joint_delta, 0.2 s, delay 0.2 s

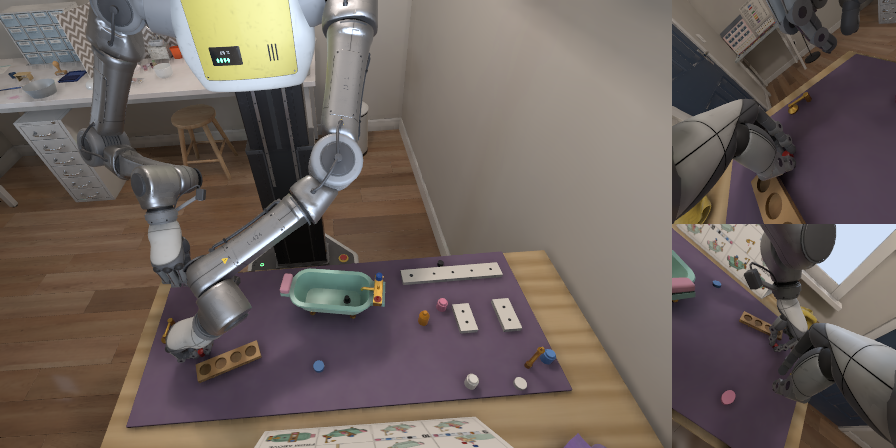R joints 1 36 -46 126 -4 -74 53, 448 -190 121, 0 0 -100, 100 9 0, 2, tips 16 37 134, 17 63 135, 7 47 80, -11 44 71. L joints 51 1 -69 53 79 -41 -46, 583 -169 25, 0 -5 -100, 0 100 -5, 5, tips 16 -35 134, 26 -54 135, 6 -59 135, -11 -44 64. Torso joints 895. Base. Camera 947 163 780, -69 0 -72, 6 100 -5

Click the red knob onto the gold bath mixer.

R500500500500501500500501t500500500i500500500m500500500r500501500 L499498501496503501495495t501486496i499505498m500507497r500498496 B500500500
